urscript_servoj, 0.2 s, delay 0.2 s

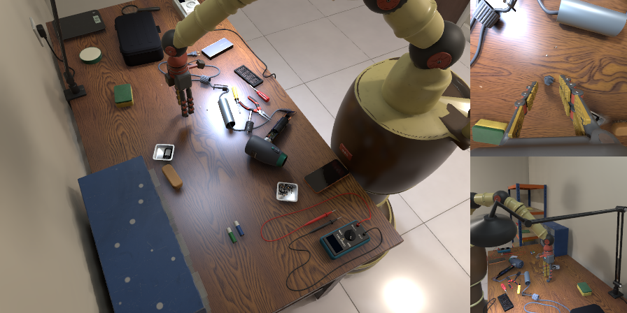R joints 37 51 24 59 0 45 -42, 614 -444 54, 1 0 -100, -7 100 0, 49. Torso joints 256. Camera 847 437 1020, -26 -50 -82, -90 44 1
servoj([0.6533, 0.8909, 0.4188, 1.0340, 0.0075, 0.7839, -0.7308])
rq_move(160)
set_torso([0.256])

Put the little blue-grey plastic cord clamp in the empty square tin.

servoj([0.6526, 0.8953, 0.4201, 1.0321, 0.0054, 0.7795, -0.7273])
